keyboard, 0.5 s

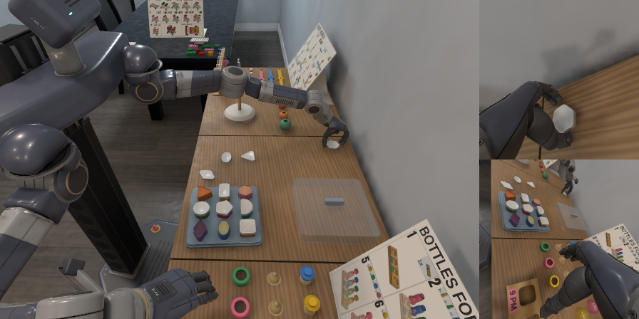R -125 546 186, 0 100 0, 68 0 73, 96, tips 15 -12 123, 21 106 124, 4 106 125, -13 107 122, -28 104 102. L 379 739 886, 2 100 1, -97 2 -25, 62, tips 15 -8 124, 24 -85 125, 6 -85 125, -10 -40 66, -21 -39 60. Camera 759, -1 68 73, 100 2 0

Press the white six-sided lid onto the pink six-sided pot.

L> f6 w2 x11 thumb 0 -8 0 index 0 6 0 middle 0 6 0 little 0 0 -1
